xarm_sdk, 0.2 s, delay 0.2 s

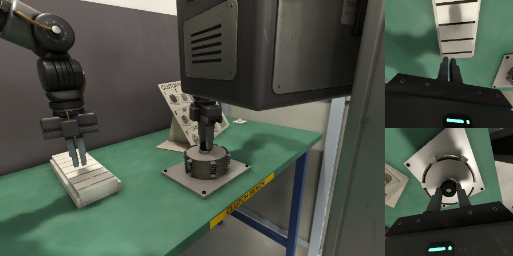R 340 18 100, 0 0 -100, -100 0 0, 34. L 371 361 113, 0 0 -100, 0 -100 0, 6. Base. Camera -177 302 328, 87 -40 -29, -43 -90 -4
right.set_servo_cartesian([339.8, 17.8, 100.2, -180.0, 0.2, -90.2])
right.set_gripper_position(261)
left.set_servo_cartesian([371.1, 361.2, 112.6, -179.8, -0.2, 0.0])
left.set_gripper_position(46)
base.move(0.0, 0.0, 0.0)

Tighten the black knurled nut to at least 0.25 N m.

right.set_servo_cartesian([340.9, 17.5, 99.2, -179.9, 0.2, -95.4])
right.set_gripper_position(6)
left.set_servo_cartesian([371.6, 361.4, 112.2, -179.8, -0.2, 0.0])
left.set_gripper_position(62)
